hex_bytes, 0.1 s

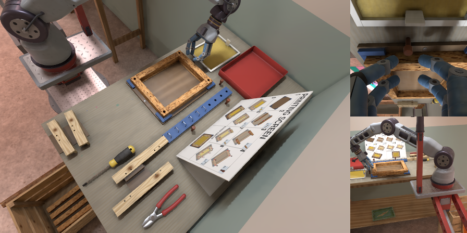R 153 616 627, -38 87 -32, 65 1 -76, 30, tips 18 -23 147, 18 23 147, -18 23 147, -18 -23 147. Base. Camera 1505, 9 90 43, 100 -10 0

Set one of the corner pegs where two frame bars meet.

81980082C800800800C33800800800800800800800800800800800800800800800
